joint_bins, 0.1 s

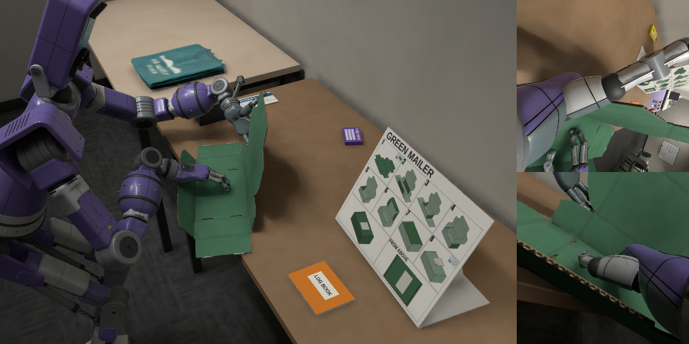R joints 57 23 -60 126 -16 -91 64, 472 -17 775, 32 4 -95, 95 -4 32, 23, tips 70 71 91, 21 106 124, 3 111 124, -13 107 122. L joints 74 27 -21 75 97 -74 78, 612 75 916, -13 -98 16, -56 21 80, 80, tips 123 -11 37, 22 -106 124, 4 -106 125, -12 -107 122. Torso joints 329. Base. Camera 475 -1444 1818, 9 82 -57, 99 -15 -7

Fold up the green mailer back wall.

128 128 128 128 128 128 128 58 128 128 128 128 128 128 128 128 128 128 128 128 130 126 127 123 128 128 125 212 128 128 128 128 128 128 128 128 128 128 128 128 128 128 128 128
